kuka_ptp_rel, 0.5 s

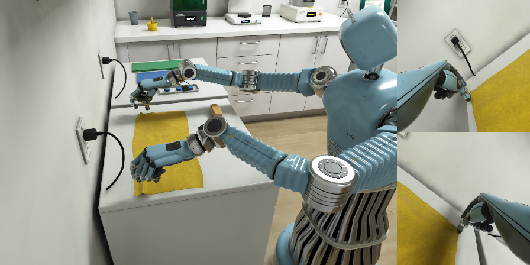R joints 59 62 -17 66 59 -45 5, 786 -415 51, 25 0 -97, 97 0 25, 8, tips 17 66 127, 16 111 127, 7 70 82, -9 63 72, -20 61 63. L joints 92 44 -68 83 30 -63 72, 785 43 54, 24 0 -97, -97 1 -24, 10, tips 17 -65 127, 16 -111 128, 7 -70 82, -9 -64 71, -20 -61 63. Torso joints 238. Camera 766 667 600, -17 -82 -54, -98 20 0

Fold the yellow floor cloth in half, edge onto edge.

R: PTP_REL {A1 -1.88, A2 10.69, A3 3.00, A4 4.59, A5 11.26, A6 -16.25, A7 -2.84}
R: GRIP(6.2)
L: PTP_REL {A1 2.14, A2 14.39, A3 3.03, A4 14.64, A5 19.84, A6 -8.49, A7 -6.00}
L: GRIP(6.2)
L: SET_thumb({thumb_x 0.2, thumb_y -1.0, thumb_z -0.2})
SET_torso({t1 -1.3})
